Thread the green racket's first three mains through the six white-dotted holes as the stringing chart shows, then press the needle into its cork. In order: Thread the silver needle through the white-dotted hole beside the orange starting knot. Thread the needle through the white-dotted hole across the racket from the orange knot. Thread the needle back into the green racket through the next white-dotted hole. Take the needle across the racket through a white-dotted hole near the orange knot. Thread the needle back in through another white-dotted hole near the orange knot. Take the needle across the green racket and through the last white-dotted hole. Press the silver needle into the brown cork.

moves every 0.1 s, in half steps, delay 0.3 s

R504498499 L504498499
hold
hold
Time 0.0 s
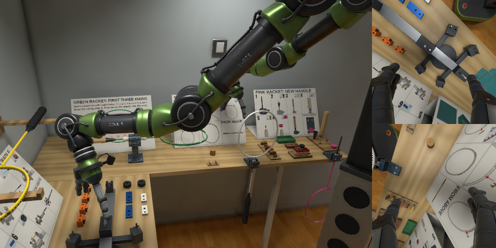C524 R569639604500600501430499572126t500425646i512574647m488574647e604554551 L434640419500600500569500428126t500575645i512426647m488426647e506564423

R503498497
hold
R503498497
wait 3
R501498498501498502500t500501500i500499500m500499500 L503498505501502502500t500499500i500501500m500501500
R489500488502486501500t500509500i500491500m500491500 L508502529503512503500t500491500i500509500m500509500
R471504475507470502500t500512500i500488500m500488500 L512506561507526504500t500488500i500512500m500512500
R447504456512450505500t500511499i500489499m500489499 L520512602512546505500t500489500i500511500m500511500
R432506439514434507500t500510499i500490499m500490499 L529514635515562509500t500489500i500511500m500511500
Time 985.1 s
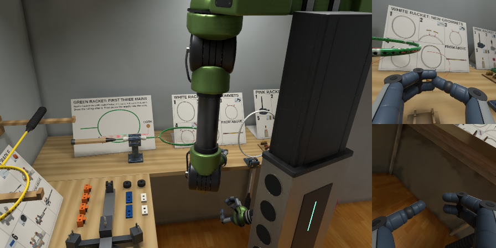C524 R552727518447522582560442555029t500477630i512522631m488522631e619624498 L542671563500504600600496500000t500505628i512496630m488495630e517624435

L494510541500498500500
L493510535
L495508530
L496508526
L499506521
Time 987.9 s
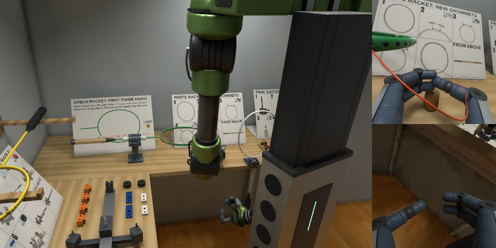C524 R552727518447522582560442555029t500477630i512522631m488522631e619624498 L541676581495504600600496505000t500505628i512496630m488495630e519624455

L501500496
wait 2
L499502498
L499502498
L499504498
L499504498
L499504498
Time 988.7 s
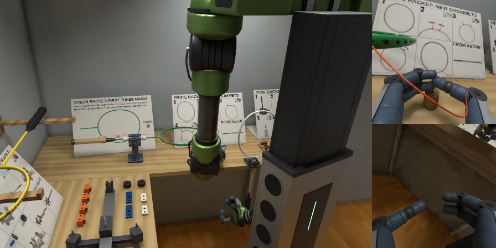C524 R552727518447522582560442555029t500477630i512522631m488522631e619624498 L541676580495504600600496505000t500505628i512496630m488495630e519624455

L499504498
hold
L501504498
hold
L501504498
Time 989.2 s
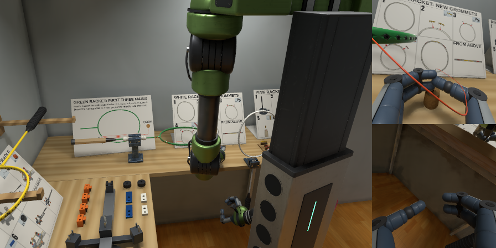C524 R552727518447522582560442555029t500477630i512522631m488522631e619624498 L540677580495504600600496505000t500505628i512496630m488495630e519623455

L499504498
L499504498
L499506498
L499506498
hold
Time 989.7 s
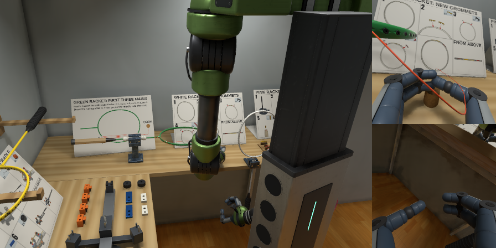C524 R552727518447522582560442555029t500477630i512522631m488522631e619624498 L541678580495504600600496505000t500505628i512496630m488495630e519623456

hold
L500498500
hold
hold
hold
hold
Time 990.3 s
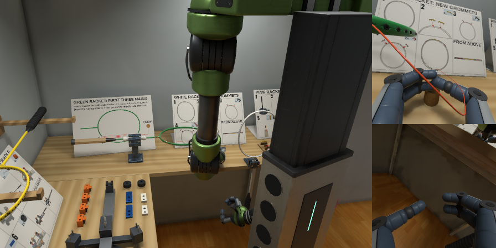C524 R552727518447522582560442555029t500477630i512522631m488522631e618624498 L541678580495504600600496505000t500505628i512496630m488495631e520623457

hold
Lt500499500i500501500m500501499
L500500500t500504501i500496500m500497500
Lt500509501i500491500m500492500
Lt500510501i500490500m500490500
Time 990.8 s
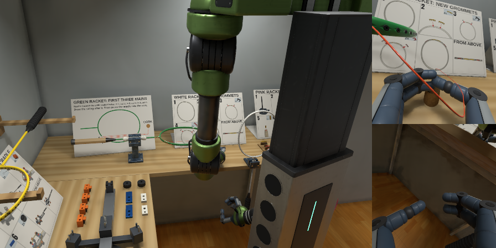C524 R552727518447522582560442555029t500477630i512522631m488522631e619624498 L541678580495504600600496505000t500505628i512496630m488495630e520623456

hold
Lt500504500
hold
hold
hold
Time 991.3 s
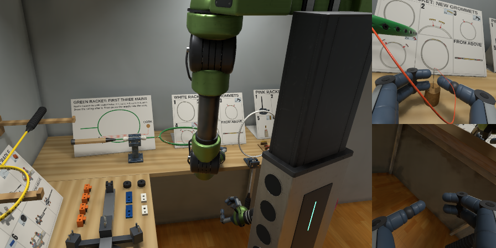C524 R552727518447522582560442555029t500477630i512522631m488522631e619624498 L540679580495504600600496505011t500515630i512486630m488486630e520623457

hold
hold
hold
hold
hold
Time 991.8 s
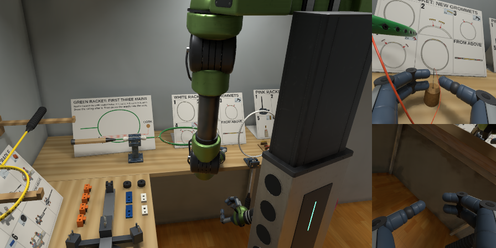C524 R552727518447522582560442555029t500477630i512522631m488522631e619624498 L541678580495504600600496505013t500516629i512485631m488485630e520623457

hold
L500498494t500507500i500493500m500493500
L501498487t500510500i500490500m500490500
L501496479
L500494469
L502492458
L504490451
L503488441
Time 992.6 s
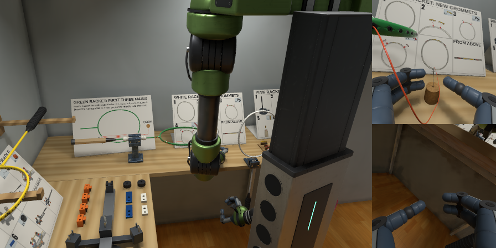C524 R552727518447522582560442555029t500477630i512522631m488522631e619624498 L541678578495504600600496505031t500525629i512476631m488476630e519623455

L504486435
L502486427
L503486423
L499486416
L495488410
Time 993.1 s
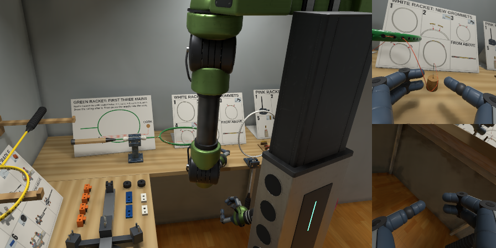C524 R552727518447522582560442555029t500477630i512522631m488522631e619624498 L541676568495505600600496505033t500526629i512475631m488475630e518624444

L491488403
L491490401
L488490400
L489488402
L489490412
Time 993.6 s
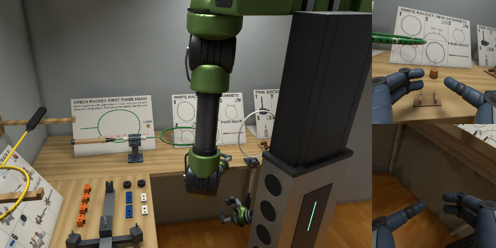C524 R552727518447522582560442555029t500477630i512522631m488522631e619624498 L540674552495505600600496505033t500526629i512475631m488475630e516623428

L494492427
L496494452
hold
hold
hold
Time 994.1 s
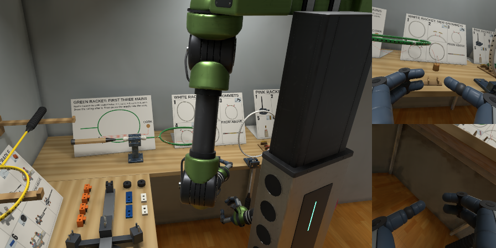C524 R552727518447522582560442555029t500477630i512522631m488522631e618624498 L539673536495505600600496505033t500526629i512475631m488475630e512619412

hold
L504500514
L507500527
L509502549
L510504563
L508502572
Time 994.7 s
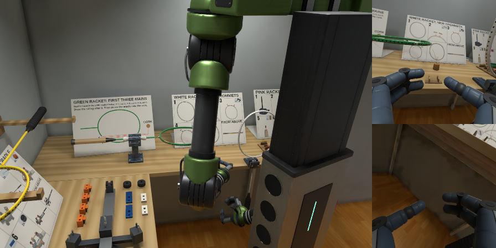C524 R552727518447522582560442555029t500477630i512522631m488522631e619624498 L538672532495504600600496505033t500526629i512475631m488475630e512618409

L507502575
L505502575
L503502576
L502502572
L499502568
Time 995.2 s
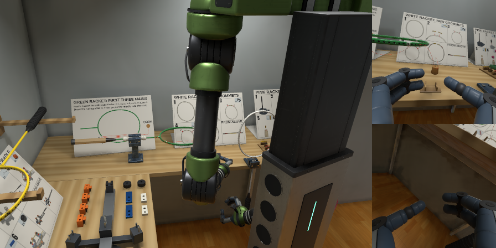C524 R552727518447522582560442555029t500477630i512522631m488522631e619624498 L540673543495504600600496505033t500526629i512475631m488475630e514621419

L500500562
L498500556
L498500548
L498500542
L499500535
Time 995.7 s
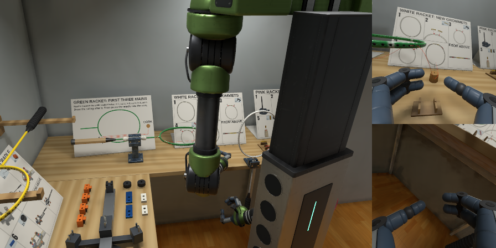C524 R552727518447522582560442555029t500477630i512522631m488522631e619624498 L540673558495504600600496505033t500526629i512475631m488475630e516624431

L499498529
hold
hold
L501498502
hold
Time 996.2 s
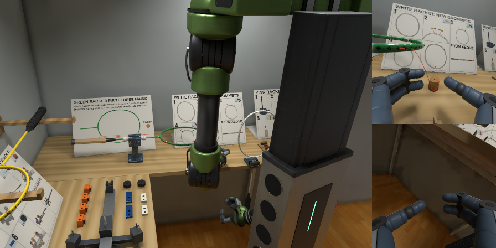C524 R552727518447522582560442555029t500477630i512522631m488522631e619624498 L540673567495504600600496505033t500526629i512475631m488475630e518624439

hold
Lt500495500i500505500m500505500
hold
Lt500495500i500505500m500505500
Lt500495500i500505500m500505500
Lt500495500i500505500m500505500
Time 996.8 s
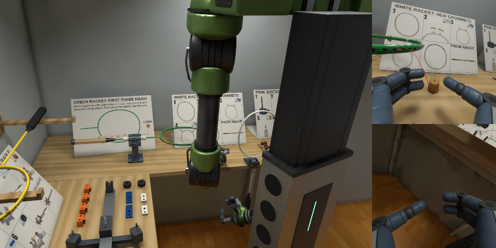C524 R552727518447522582560442555029t500477630i512522631m488522631e619624498 L540673568495504600600496505029t500523629i512477631m488477630e518624440

Lt500495500i500505500m500505500
Lt500495500i500505500m500505500
Lt500495500i500505500m500505500
Lt500495500i500505500m500505500
Lt500495500i500505500m500505500
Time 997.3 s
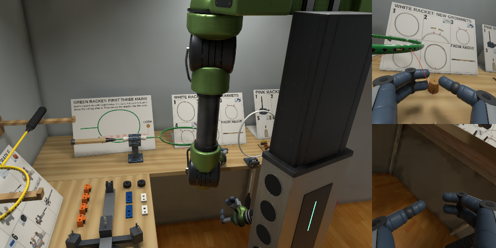C524 R552727518447522582560442555029t500477630i512522631m488522631e619624498 L540673568495504600600496505014t500516629i512485631m488485630e518624440

Lt500495500i500505500m500505500
Lt500495500i500505500m500505500
Lt500498500i500502500m500502500
Lt500498499i500502499m500502499
Lt500497499i500502499m500502499
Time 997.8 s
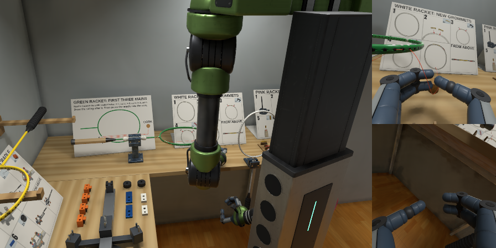C524 R552727518447522582560442555029t500477630i512522631m488522631e619624498 L540673568495504600600496505000t500508629i512492631m488492631e518624440

hold
Lt500498499
Li500502499m500502499
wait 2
L501500496
L500498494
L501498489
L500498485
L500498485
L500498484
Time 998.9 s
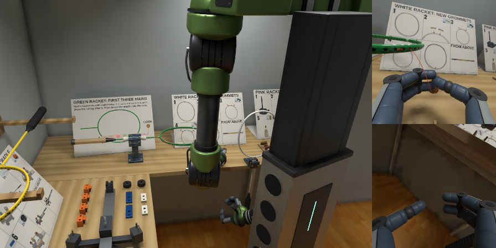C524 R552727518447522582560442555029t500477630i512522631m488522631e619624498 L540673567495504600600496505000t500505629i512495630m488495630e518624440

L502500483
L504500483
L504500483
L504498483
L504498483
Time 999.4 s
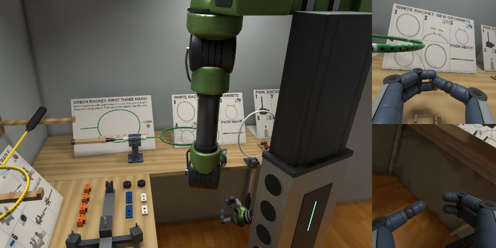C524 R552727518447522582560442555029t500477630i512522631m488522631e619624498 L540673565495504600600496505000t500505629i512495630m488495630e517624437

L502498483
L502498483
L502498483
L502498483
L502500483
